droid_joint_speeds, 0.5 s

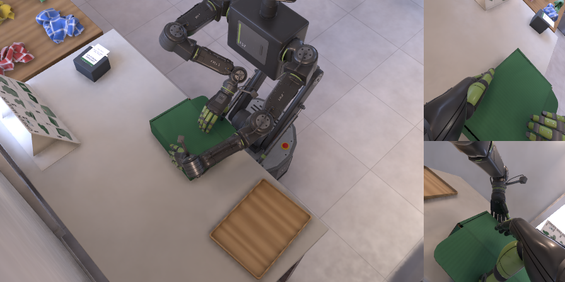R joints 100 -2 -112 120 34 -96 122, 399 94 898, 37 6 -93, 91 14 38, 96, tips 14 -9 122, 21 106 124, 4 107 126, -13 107 121, -28 104 102. L joints 78 13 -68 28 107 -100 -1, 536 104 890, -82 -26 -52, -55 61 57, 26, tips 55 -104 75, 26 -140 102, 5 -150 106, -17 -145 98, -40 -123 85. Torso joints 356. Base. Camera 1124 794 2506, -36 -35 -87, -72 70 1

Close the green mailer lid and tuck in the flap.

[-0.18, -0.04, -0.14, -0.01, -0.40, -0.22, 0.03, 0.00, 0.003, -0.001, -0.001, 0.000, 0.000, 0.000, 0.000, 0.000, 0.000, 0.000, 0.000, 0.000, 0.000, 0.000, 0.000, 0.03, 0.01, -0.13, 0.01, 0.13, 0.03, 0.00, 0.73, 0.000, 0.000, 0.000, -0.001, 0.003, 0.003, 0.000, 0.000, 0.000, 0.000, 0.000, 0.000, 0.000, 0.000, 0.000, -0.002, 0.000, 0.000, 0.000]
